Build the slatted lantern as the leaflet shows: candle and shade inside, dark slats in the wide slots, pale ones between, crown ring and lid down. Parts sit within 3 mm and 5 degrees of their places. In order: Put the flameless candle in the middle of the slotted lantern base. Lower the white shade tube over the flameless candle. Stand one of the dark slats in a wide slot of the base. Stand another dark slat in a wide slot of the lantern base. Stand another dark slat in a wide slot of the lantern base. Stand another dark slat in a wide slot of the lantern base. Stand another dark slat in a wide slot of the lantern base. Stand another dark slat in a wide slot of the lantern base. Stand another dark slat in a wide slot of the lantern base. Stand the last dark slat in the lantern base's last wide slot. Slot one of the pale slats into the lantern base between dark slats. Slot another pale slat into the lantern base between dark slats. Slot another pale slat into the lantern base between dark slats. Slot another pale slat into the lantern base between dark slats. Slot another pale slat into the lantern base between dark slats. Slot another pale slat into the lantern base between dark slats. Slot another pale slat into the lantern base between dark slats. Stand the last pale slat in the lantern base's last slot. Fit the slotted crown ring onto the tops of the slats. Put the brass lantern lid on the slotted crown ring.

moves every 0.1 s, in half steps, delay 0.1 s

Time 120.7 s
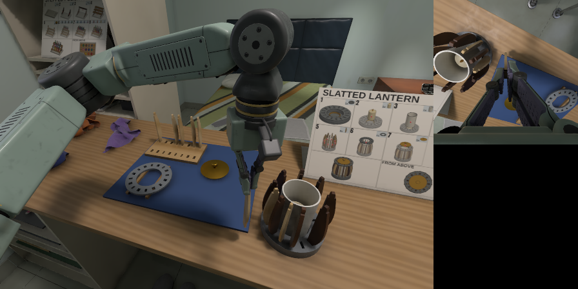C534 R516567319499600500400499491005e430526350

R600506422
R596506435
R583508463
R566508492
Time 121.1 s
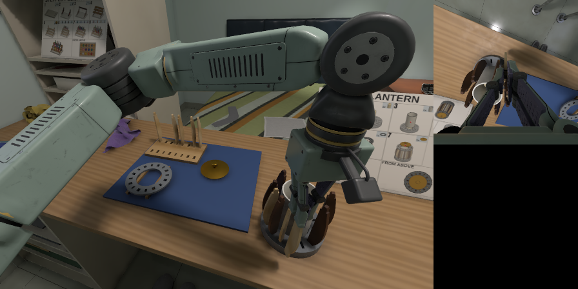C534 R537568304499600500400499493005e455524343

R549510526
R532510548
R517512550
R506510541
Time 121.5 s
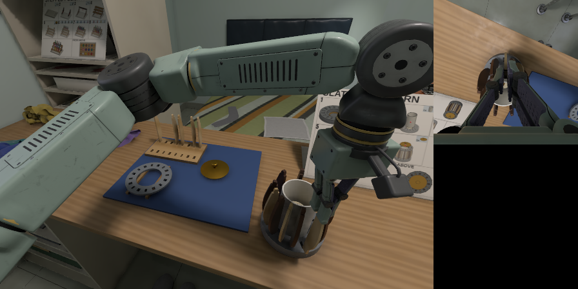C534 R546570309499600500400499493005e463526340

R500506523
hold
hold
hold
R502506499
